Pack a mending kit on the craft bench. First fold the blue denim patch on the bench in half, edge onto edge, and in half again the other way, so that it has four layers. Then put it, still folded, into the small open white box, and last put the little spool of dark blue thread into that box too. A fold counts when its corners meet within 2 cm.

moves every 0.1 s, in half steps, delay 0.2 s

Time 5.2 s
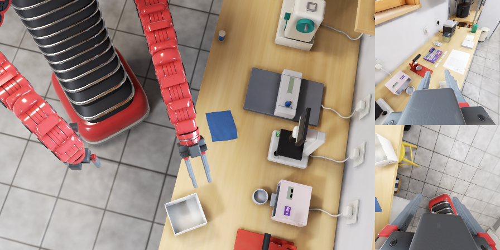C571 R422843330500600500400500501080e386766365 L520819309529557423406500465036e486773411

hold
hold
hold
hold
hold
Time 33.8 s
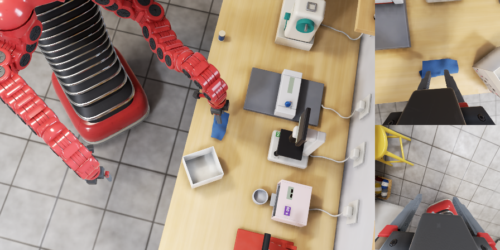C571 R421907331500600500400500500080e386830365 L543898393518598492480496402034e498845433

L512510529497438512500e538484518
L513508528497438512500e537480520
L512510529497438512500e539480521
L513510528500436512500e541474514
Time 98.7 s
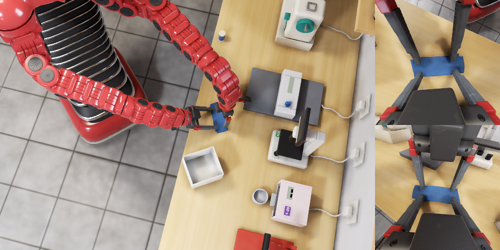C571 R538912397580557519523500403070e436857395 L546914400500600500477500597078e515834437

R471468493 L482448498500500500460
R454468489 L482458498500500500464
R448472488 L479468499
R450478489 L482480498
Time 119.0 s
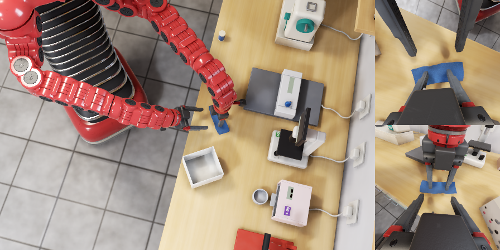C571 R526905394578559519524500403070e426849391 L541914397500600500477500597047e512838436

L497502501500500500507
hold
L497502501500500500507
hold
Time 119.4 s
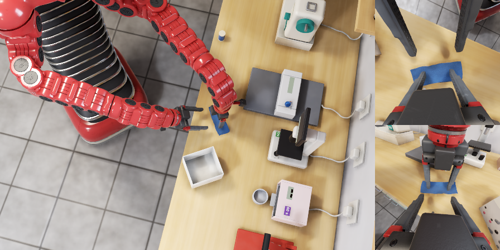C571 R526905394578559519524500403070e426849391 L541914397500600500477500597061e512838436

hold
hold
L497494501e501492496
L499484502500500500503e505478496
L506472502e509470497
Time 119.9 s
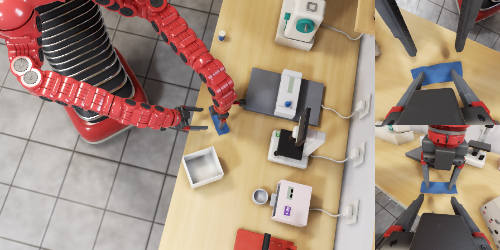C571 R526905394578559519524500403070e426849391 L541914397500600500477500597067e512838436

R497496501499500497500 L516462501
R501502503502500494500 L530470505500498500500
R506504499503500488500 L542478508
R513512499506500480500 L545496512
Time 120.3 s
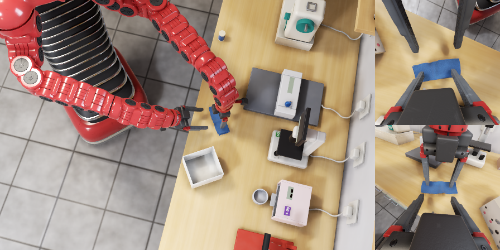C571 R526905394579559519524500403070e426849391 L543910397500600500477500597070e513834436

R518518498506500473500 L538510511
R523522498505502470500 L524520506
R523524498505502470500 L511526505
R518528502506502476500 L501524503
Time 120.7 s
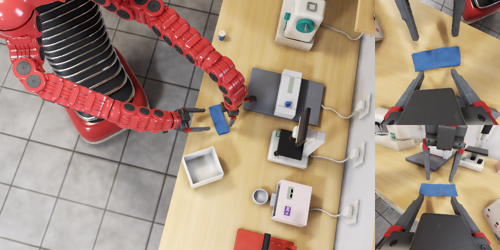C571 R529907394584550521524501403070e424859391 L550909399499600500476500597070e516832434

R512526503505500482500 L495518504
R510516507502500487500 L492510502
R510506507
R511498505 L493498500
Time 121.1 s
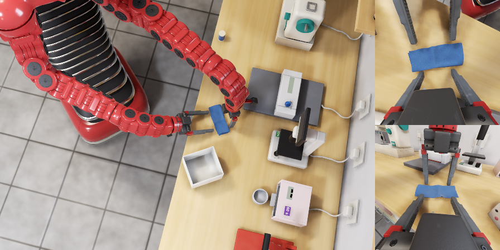C571 R533912394591536522524501403070e425877397 L552914399499600500476500597070e517835432

R512494503
R512496503500502500500
R507496504
R503498507
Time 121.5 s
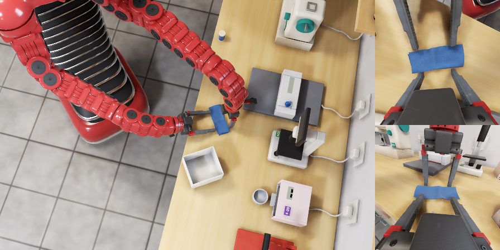C571 R536912394591534522524500403070e427880398 L552915399499600500476500597070e516835432

hold
hold
hold
R497496501
hold
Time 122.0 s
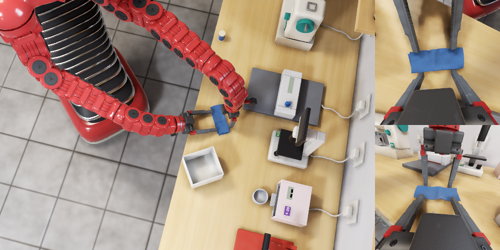C571 R537912395592534522523500403070e428880399 L552915399499600500476500597070e516835432

L493498503
hold
hold
L493498503
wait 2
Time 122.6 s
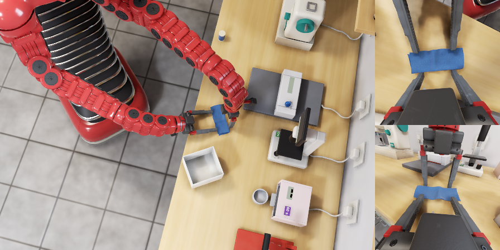C571 R537912395592534522523500403070e428879399 L552915399500600500476500597070e516835432

hold
R499494504499498502500
R503494507499498504500
R506492506498498506500
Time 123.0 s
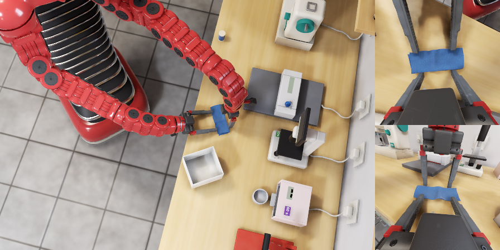C571 R537912395592534522523500403070e428879399 L551915399500600500476500597070e516835433

R507494504497500508500
R509492504495500511500
R509496504496500517500
R509498504496500521500
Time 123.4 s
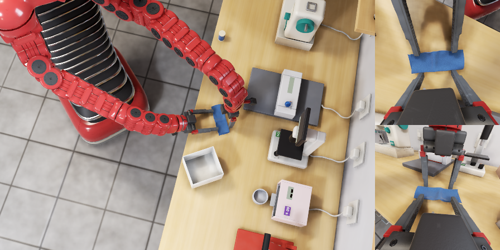C571 R538912396590537522524500403070e430876397 L551915399500600500476500597070e516835433

R509498501495500523500
R505500503494500524500
R502498501496500521500
R499496502496500514500
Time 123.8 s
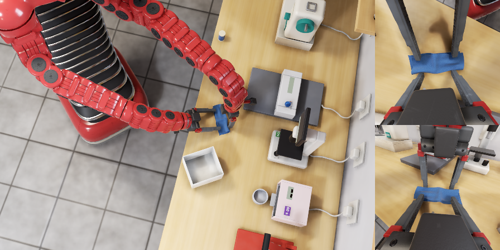C571 R541912396585548521524500403070e435865395 L551915399500600500476500597070e516835433

R499496502497500508500
hold
hold
R496498499
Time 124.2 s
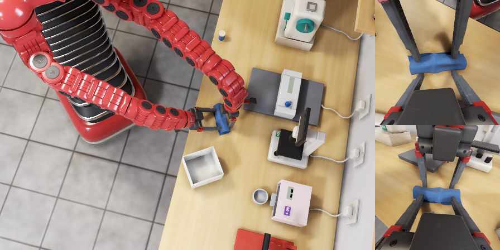C571 R541912397581555520524500403070e440856395 L551915399500600500476500597070e516835433

hold
R496498499
R497500501
hold
R497500501
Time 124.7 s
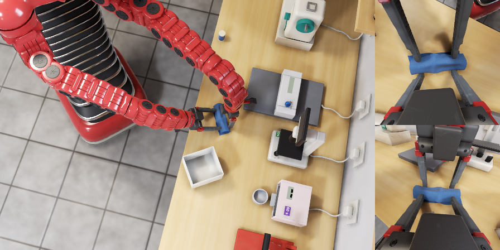C571 R541912397581556520524500403070e440856395 L551915399500600500476500597070e516835433

R497500501
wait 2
L507482504
L513468506
R497502501 L509452504499500497500
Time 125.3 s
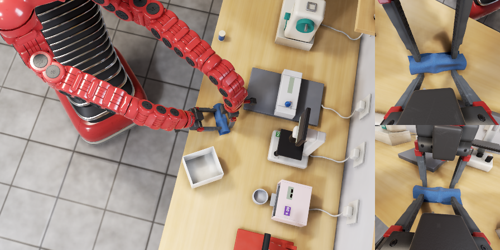C571 R541913396581556520524500403070e440856395 L551915399500600500476500597070e516835433

L492452502
L486464503
R498502503
L494494501
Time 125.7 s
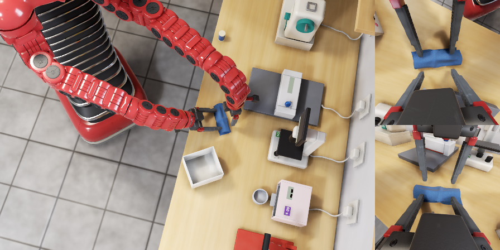C571 R541913396581555520524500403070e440856395 L553908399501600500476500597070e517832433

R497502501
hold
hold
R496502502 L496496502
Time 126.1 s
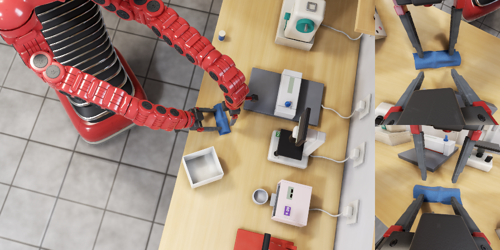C571 R541913396581555520524500403070e440856395 L552907399501600500476500597070e517831434

L490496501500500500462
L478498497
L467500495501500503500
L461502494e491500503
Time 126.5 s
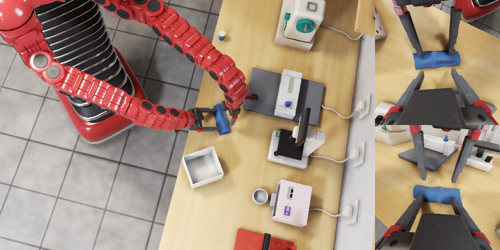C571 R541913396581555520524500403070e440857395 L552906399501600500476500597070e517831434

Re504504501 L464506496e490490501
L475510498500500500500
L486512500
L496510499
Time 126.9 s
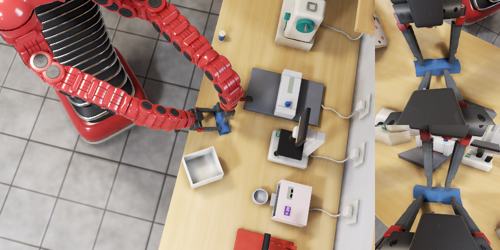C571 R541913396581555520524500403070e440857395 L546908398499600500476499597032e515831435

L499512502
L503512502
L505512503
L508512503
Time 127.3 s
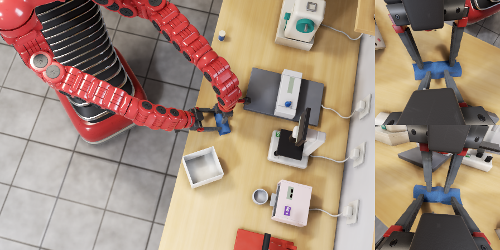C571 R541913396581555520524500403070e440857395 L545910397500600500476500597032e514831435

L507512504
L505510503
L503506502500500500516
hold
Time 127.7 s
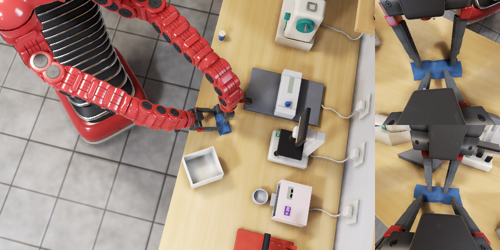C571 R541913396581555520524500403070e440856395 L547913398499600500476500597032e515833435

hold
hold
hold
hold
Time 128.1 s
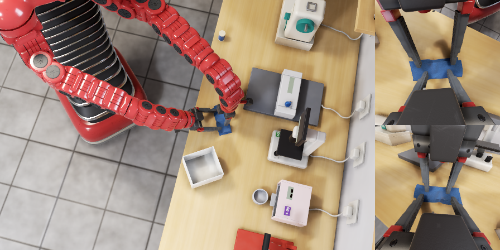C571 R541913396581555520524500403070e440856395 L548913398499600500476500597048e515834434

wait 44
L497498501500500500516
hold
hold
hold
hold
hold
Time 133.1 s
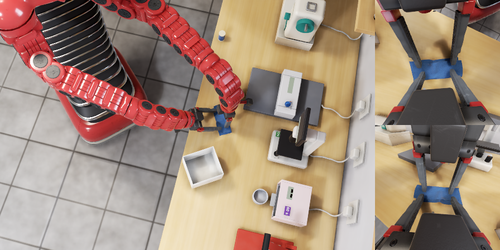C571 R541913396581555520524500403070e440856395 L548914398499600500476500597064e515834434

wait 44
L496498502498500499514
hold
hold
hold
hold
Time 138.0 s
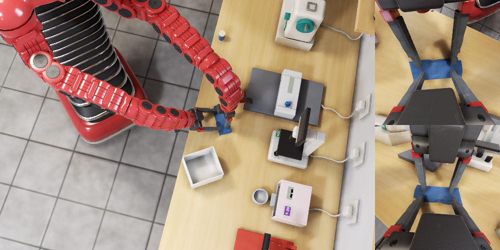C571 R541913396581555520524500403070e440856395 L547914398500600500476500597071e515834435

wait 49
L500498500
hold
hold
hold
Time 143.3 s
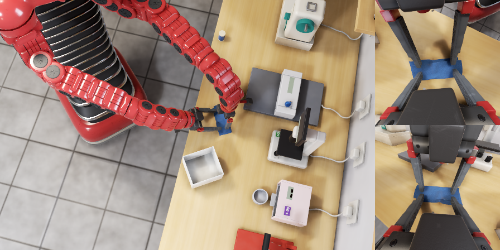C571 R541913396581555520524500403070e440857395 L548914398499600499476500597078e515834435

L497486501501502498500
R496500502 L502476501
R496492502501500503500 L503462502
R492484502499502504500 L503456502501500498490
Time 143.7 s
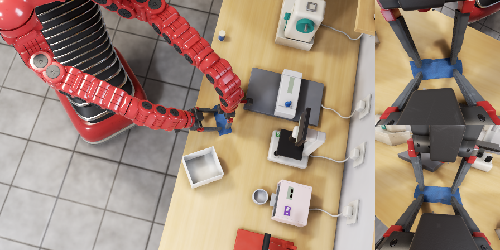C571 R541913396581555520524500403070e440857395 L548913398500600500477500597078e515834434

R482474498498502506500 L499454502501500498482
R470466495 L493454500500500500472
R456464491499498504500 L487460498500500500500
R447472490 L484468499
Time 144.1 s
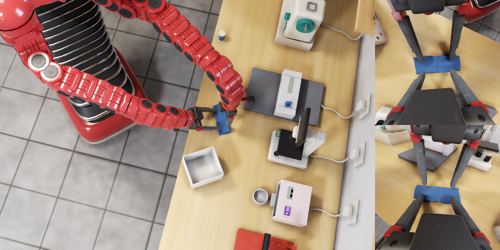C571 R540910396580557519523500403070e440853394 L549906398501600500477500597058e515830434

R448478488 L483480501
R455482492500500500500 L483488501
R472488496
R486494500
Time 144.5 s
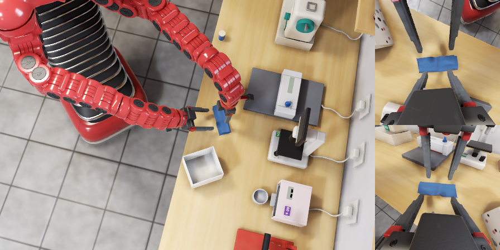C571 R532906394579559519523500403070e433846391 L547901397501600500477500597050e514827435

hold
hold
R497496501
hold
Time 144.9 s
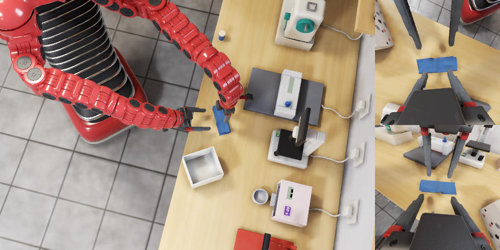C571 R529905394579559519523500403070e430845391 L546901397500600500477500597050e514827435

hold
R497496501
R497494501
hold
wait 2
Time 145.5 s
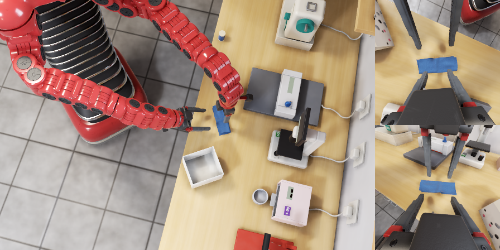C571 R529905394579559519523500403070e430845391 L546901397500600500477500597050e514827435

L493514500500500500496
L490530501
L488546500
L490548501500498500500
L493544500
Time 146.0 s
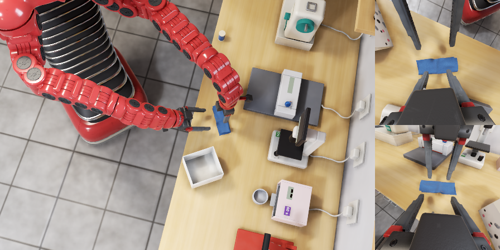C571 R529905394579559519523500403070e430845390 L545903397500600500477500597046e514829435

L496538499
L496524499
hold
hold
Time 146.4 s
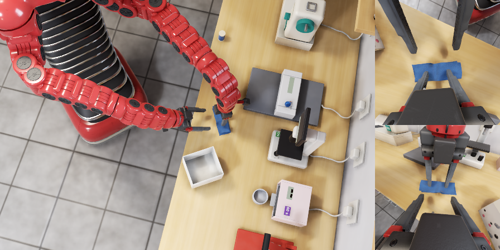C571 R529905394579559519523500403070e430845390 L545912397500600501476499597046e514833435

hold
hold
L499498502498502499500
L499500502
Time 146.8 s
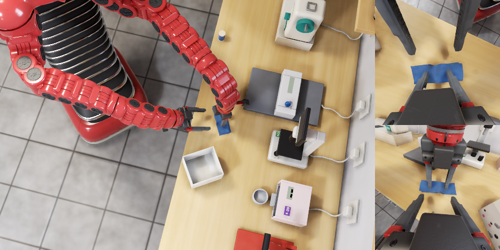C571 R529905394579559519523500403070e430845390 L544914397500600501476500597046e513834435

L499502502
L499504502499500502491
L499504502
R500498500 L497504501500500500500
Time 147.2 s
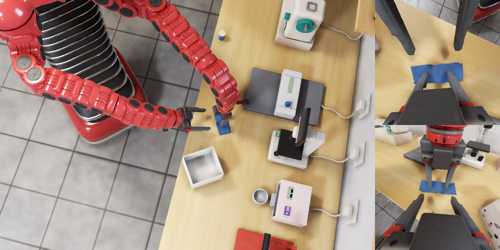C571 R529905394579559519523500403070e430845390 L545914397500600500477500597046e513834435

L497504501500500500503
L497504501498500499497
L497502501
hold
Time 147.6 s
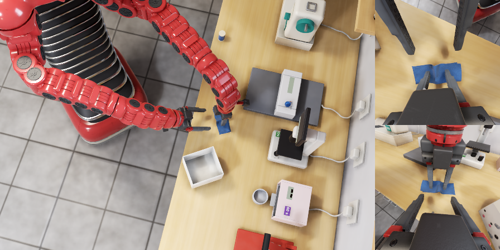C571 R529905394579559519523500403070e430845390 L545914397500600500477500597038e514835435

L497502501500500500500
L497502501500500500494
hold
L496502499500500500495
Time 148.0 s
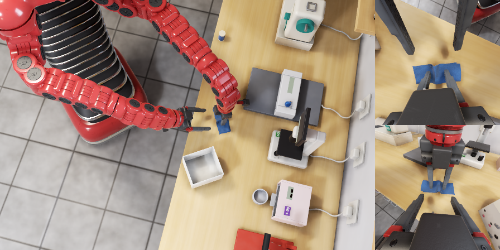C571 R529905394579559519523500403070e430845390 L545914397500600500477500597030e514835435

hold
L497502501500500500494
hold
L496502502500500500495
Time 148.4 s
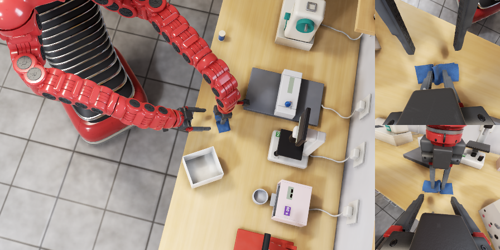C571 R529905394579559519523500403070e430845390 L545914397500600500477500597019e514835435

hold
hold
hold
L497502501500500500493
L497502501501500498493
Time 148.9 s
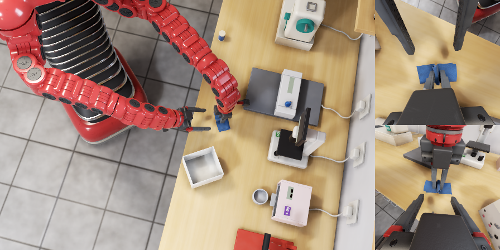C571 R529905394579559519523500403070e430845390 L545914397500600500477500597014e514835435

hold
hold
hold
hold
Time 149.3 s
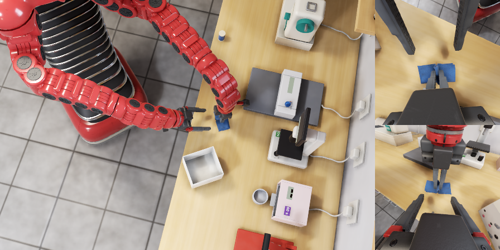C571 R529905394579559519523500403070e430845390 L545914397500600500477500597007e514834435

hold
L496482502490498501500
L496462502480496501500
L497434501465494503500
L497418498455492504500
L499434487446490506500
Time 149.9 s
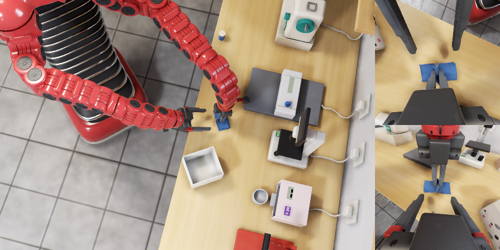C571 R529905394579559519523500403070e430845391 L545911397500600493476507597007e514834439

L503460478443490503500
L504484472446492506500
L505488470450494503500e480576542
L504490472453494503500e469586518
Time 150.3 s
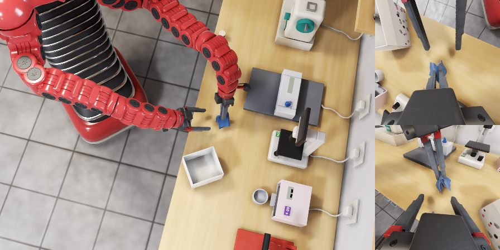C571 R529905393579559519523500403070e430845390 L545901394500593463470535589006e513840455

L507490471451492502500e456598498
R496496499 L505492470447490504500e453606484
L504498469445490505500e457608486
L505502467443490503500e464608496
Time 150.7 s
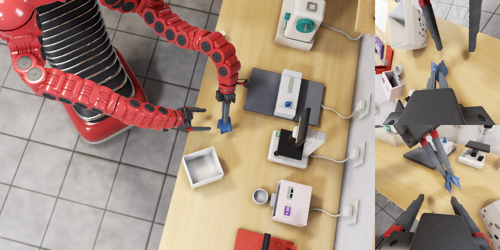C571 R529905394579559519523500403070e430845390 L547899389501579438466558574006e508853460

L505500467444490502500e470600506
L504500479448490502500
R499498502 L495512508463492502500
L490524541478494500500
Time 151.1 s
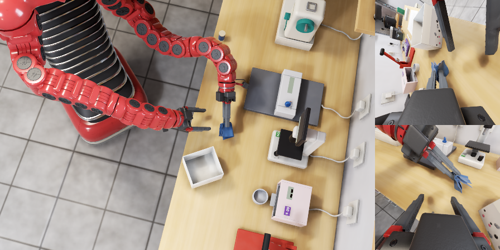C571 R529905394579559519523500403070e430845390 L548899383504554416461578549006e501871459

L483532563491498499495
L482534565498500496500
L483534563502502489500
L486534555510502480500
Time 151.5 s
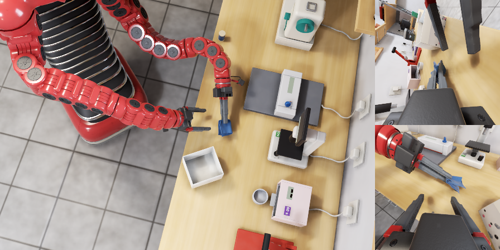C571 R529905393579559519523500403070e430845390 L547902388506543410459583537004e495882462

R497496501 L487524542521504471500
L487518527533506467500
L491512521542506468500
L494508517547506471500
